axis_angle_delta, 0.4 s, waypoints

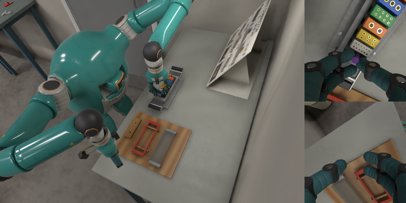R 431 -281 127, 0 0 -100, -94 34 0, 24, tips 0 -21 146, 12 20 146, -12 20 146. L 370 70 70, 0 0 -100, 80 60 0, 0, tips 0 10 145, 12 -9 147, -12 -5 145. Base. Camera 785 -373 793, -45 42 -79, 80 58 -15

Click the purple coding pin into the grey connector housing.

right gripper: 2.4; thumb: 0.0 0.1 -0.1; index: 0.0 -0.1 0.0; middle: 0.0 0.0 0.0
left position: 0.0 0.0 -0.7; gripper: 0.0; thumb: 0.0 -0.4 -0.2; index: 0.0 0.6 -0.3; middle: 0.0 -0.1 0.0
